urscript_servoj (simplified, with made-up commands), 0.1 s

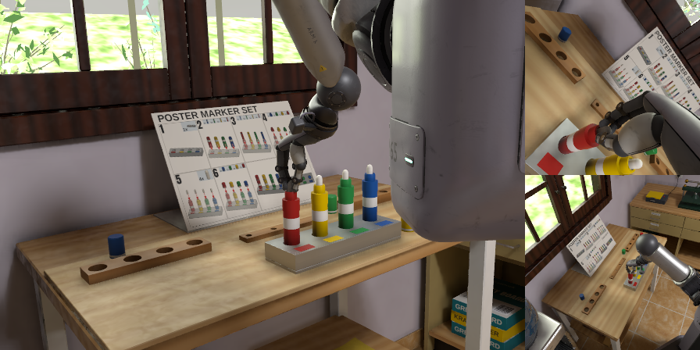R joints 142 28 -76 131 127 -50 -132, 179 -518 155, 5 -2 -100, 58 -81 5, 5, tips 13 29 104, 19 46 105, 5 46 105, -9 36 47. Torso joints 834. Base. Camera 231 371 365, 0 -98 -21, -100 1 -4
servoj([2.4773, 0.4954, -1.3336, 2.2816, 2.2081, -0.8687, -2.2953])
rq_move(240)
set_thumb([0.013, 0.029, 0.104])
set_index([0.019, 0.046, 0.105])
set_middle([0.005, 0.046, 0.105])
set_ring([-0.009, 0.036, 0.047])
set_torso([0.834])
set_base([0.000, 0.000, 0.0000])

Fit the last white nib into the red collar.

servoj([2.4771, 0.4962, -1.3334, 2.2807, 2.2080, -0.8686, -2.2953])
rq_move(255)
set_thumb([0.013, 0.030, 0.104])
